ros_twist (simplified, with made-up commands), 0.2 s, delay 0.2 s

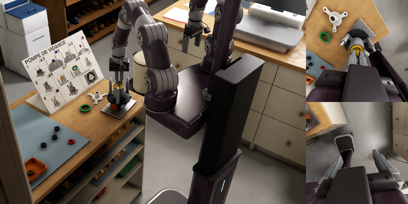R 278 -307 310, 0 0 -100, 0 -100 0, 94. L 453 30 169, 0 0 -100, -68 -73 0, 11. Base. Camera -576 998 1159, 50 -61 -62, -74 -67 6

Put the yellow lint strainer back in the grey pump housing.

right_twist: {linear: {x: 0.000, y: 0.000, z: 0.000}, angular: {x: 0.00, y: 0.00, z: 0.00}}
right_gripper: {position: 0.094}
left_twist: {linear: {x: 0.001, y: 0.000, z: -0.050}, angular: {x: 0.00, y: 0.00, z: 0.00}}
left_gripper: {position: 0.000}
cmd_vel: {linear: {x: 0.000, y: 0.000}, angular: {z: 0.00}}
